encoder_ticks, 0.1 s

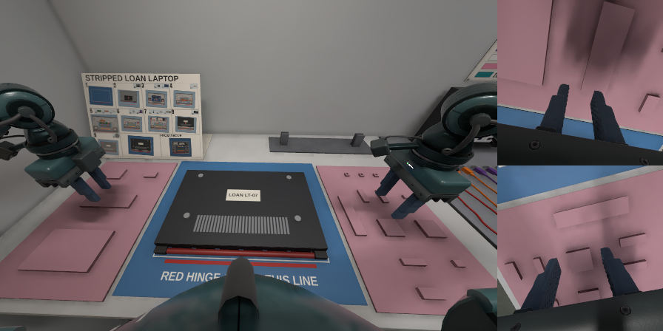R joints 126 81 -114 129 -78 96 -39, 323 -326 100, 0 0 -100, 100 -7 0, 50. L joints 107 75 -99 114 -83 95 -55, 392 351 90, 0 0 -100, 100 -7 0, 28. Torso joints 249. Base. Head -2 41. Camera 113 -3 402, 75 -3 -66, -4 -100 0
3486,2973,749,3520,1155,3138,1608,50,3269,2898,920,3340,1109,3131,1417,28,249,0,0,2048,2022,2517

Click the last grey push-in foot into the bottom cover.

done
